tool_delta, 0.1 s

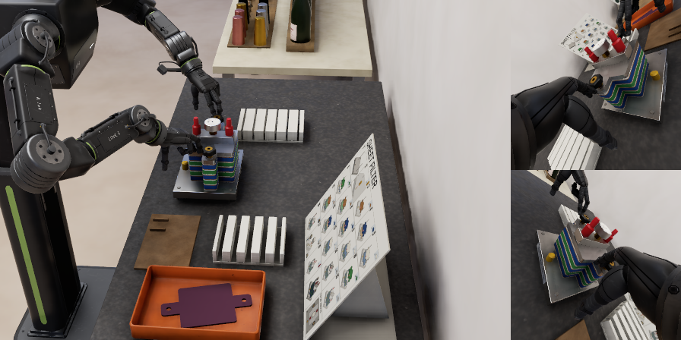R -204 940 1466, 14 98 11, 79 -17 59, 81, tips 13 -11 103, 19 85 106, 5 89 105, -8 34 55, -18 33 50. L -153 940 1718, 12 99 -12, -67 17 72, 81, tips 12 11 103, 20 -86 105, 6 -87 106, -8 -34 56, -18 -33 50. Base. Camera 1882, -1 56 83, 100 1 0

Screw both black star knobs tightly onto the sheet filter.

R500538507500500500500t500500500i501503499m500500500r500500500l500500500 L496461507500500500500t500500500i500497499m499498499r500500500l500500500
